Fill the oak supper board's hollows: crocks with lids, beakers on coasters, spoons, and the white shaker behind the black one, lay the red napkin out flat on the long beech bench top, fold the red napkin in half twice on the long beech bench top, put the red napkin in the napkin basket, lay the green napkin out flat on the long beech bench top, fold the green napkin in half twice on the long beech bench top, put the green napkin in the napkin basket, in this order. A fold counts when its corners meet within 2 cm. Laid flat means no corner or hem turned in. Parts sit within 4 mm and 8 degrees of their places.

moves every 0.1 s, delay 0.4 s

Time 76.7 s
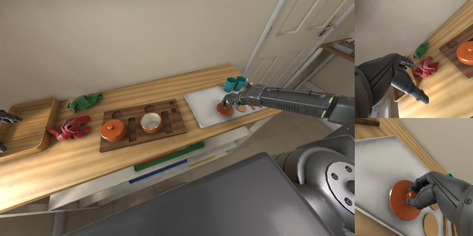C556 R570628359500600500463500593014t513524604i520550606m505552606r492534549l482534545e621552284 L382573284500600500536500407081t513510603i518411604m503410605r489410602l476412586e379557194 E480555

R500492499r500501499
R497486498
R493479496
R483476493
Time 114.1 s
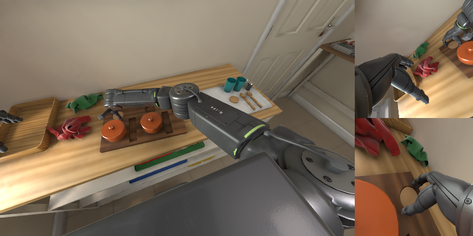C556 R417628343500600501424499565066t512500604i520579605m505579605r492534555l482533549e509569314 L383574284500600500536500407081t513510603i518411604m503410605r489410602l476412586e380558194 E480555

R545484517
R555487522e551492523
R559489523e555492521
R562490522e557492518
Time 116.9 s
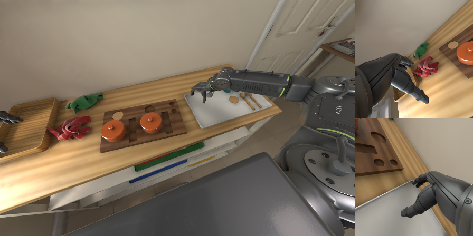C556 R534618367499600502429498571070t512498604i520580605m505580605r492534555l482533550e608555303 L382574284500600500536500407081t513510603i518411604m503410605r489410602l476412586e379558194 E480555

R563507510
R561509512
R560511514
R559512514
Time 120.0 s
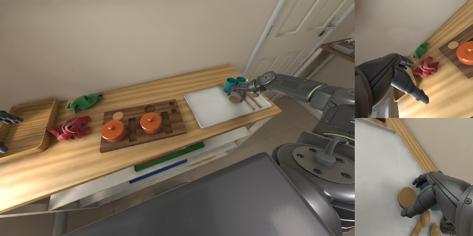C556 R588630379499600502431498572070t512498604i520580605m505580605r492534555l482533550e613557296 L382574284500600500536500407081t513510603i518411604m503410605r489410602l476412586e379558194 E480555

hold
hold
hold
hold
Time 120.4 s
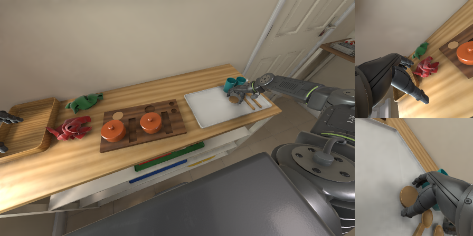C556 R588632379499600502431498572070t512498604i520580605m505580605r492534555l482533550e613557297 L382574284500600500536500407081t513510603i518411604m503410605r489410602l476412586e379558194 E480555

R500500499
hold
R500501499
hold
R500501499
hold
R500501499
hold
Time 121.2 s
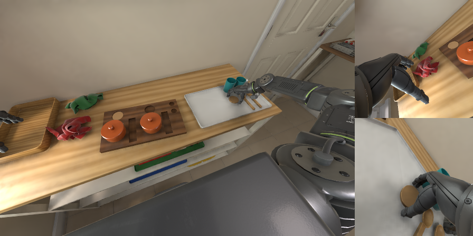C556 R588633379499600502431498572070t512498604i520580605m505580605r492534555l482533550e613558297 L382574284500600500536500407081t513510603i518411604m503410605r489410602l476412586e379558194 E480555

hold
Rt501507500i500495500m500495500
Ri500490500
Ri500495500m500495500
Rt500508500i500495500m500495500
Rt500504501i500500499m500498500
Rt500508501i500497500m500498500
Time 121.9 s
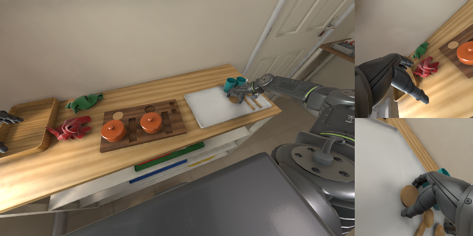C556 R589633379499600501431498572063t512500604i520575605m505576605r492534555l482533550e613558297 L382574285500600500536500407081t513510603i518411604m503410605r489410602l476412586e379558194 E480555

R499500500t500510500i500496500m500498500r500500498l500500498
hold
Rm500498500r500500497
Ri500496500m500497500l501500498
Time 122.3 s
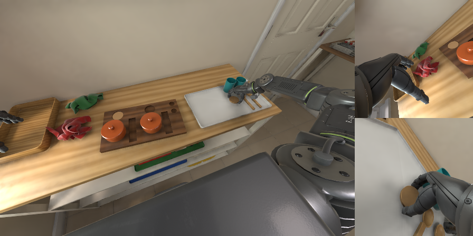C556 R589633379499600501431498572057t512502604i520572605m505573605r492534555l482533550e613558297 L382574285500600500536500407081t513510603i518411604m503410605r489410602l476412586e379558194 E480555

Rr500500498
Rr500501498l500500498
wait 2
R500500499
R500499499
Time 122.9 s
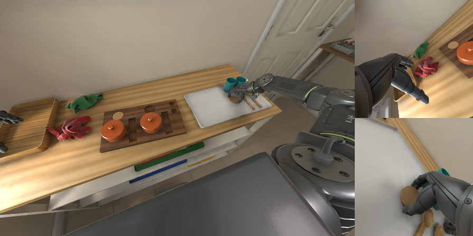C556 R588633379499600501431498572054t512505604i520570605m505572605r492534551l482533546e613558297 L382574285500600500536500407081t513510603i518411604m503410605r489410602l476412586e379558194 E480555

R500497499
R500496499
R500494499
R500493499t502508501i499496500r500501499l500501499
R500492499
R500493499
hold
R500497499
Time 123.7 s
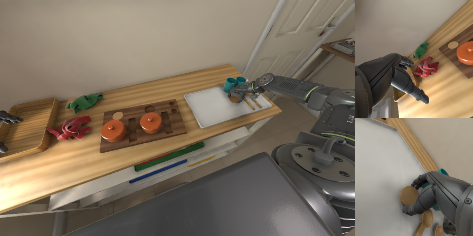C556 R588632379499600502431498572054t512505604i520570605m505572605r492535550l482533546e613557296 L382574284500600500536500407081t513510603i518411604m503410605r489410602l476412586e379558194 E480555

Rt499507500
hold
hold
R497495497
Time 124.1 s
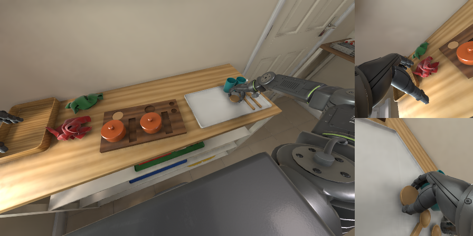C556 R588630379499600502431498572054t513505605i520571605m505572605r492535549l482534545e613557296 L382574284500600500536500407081t513510603i518411604m503410605r489410602l476412586e379558194 E480555

R493491495
R486485493
R477480491
R464480492
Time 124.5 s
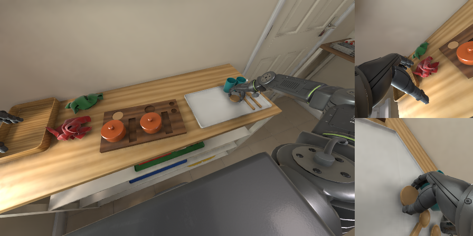C556 R588630379499600502431498572054t512505605i520571605m505572605r492535549l482534545e613557296 L382574284500600500536500407081t513510603i518411604m503410605r489410602l476412586e379558194 E480555

R452483493
R443486495
R439489495499500500500
R437490496
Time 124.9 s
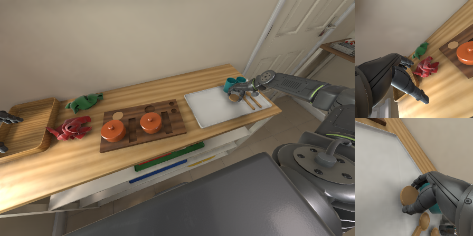C556 R584625377499600502431498572054t512505605i520571605m505572605r492535549l482534545e615554294 L382574284500600500536500407081t513510603i518411604m503410605r489410602l476412586e379558194 E480555

R437491496
R436492496
R435493496
R435495495e479504525
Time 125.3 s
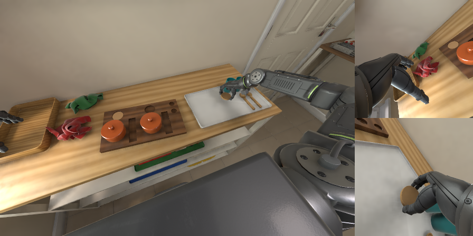C556 R567621376499600501431499573054t512505605i520571605m505572605r492535549l482534545e613555296 L382574284500600500536500407081t513510603i518411604m503410605r489410602l476412586e379558194 E480555

R435496494500500501500e476504527
R435497493
R436498492
R437498491
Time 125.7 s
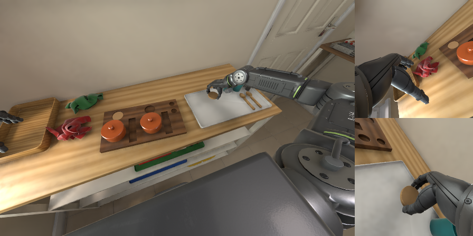C556 R547619374499600500431499573054t512505605i520571605m505572605r492535549l482534545e608556303 L382574284500600500536500407081t513510603i518411604m503410605r489410602l476412586e379558194 E480555

R438498491
R437499490
R437499490
R436500490e456508525
